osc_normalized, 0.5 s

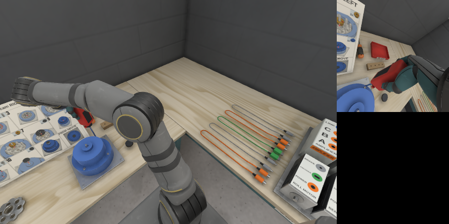R 540 87 244, 0 0 -100, 57 -82 0, 36, tips 15 15 104, 21 63 105, 6 63 105. Base. Camera 1 105 669, 52 -47 -71, -67 -75 0

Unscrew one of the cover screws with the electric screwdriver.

[-0.017, -0.024, -0.009, 0.005, 0.031, -0.014, 0.48, 0.000, 0.000, 0.000, 0.000, 0.000, 0.000, 0.000, 0.000, 0.000, 0.000, 0.000, 0.000]
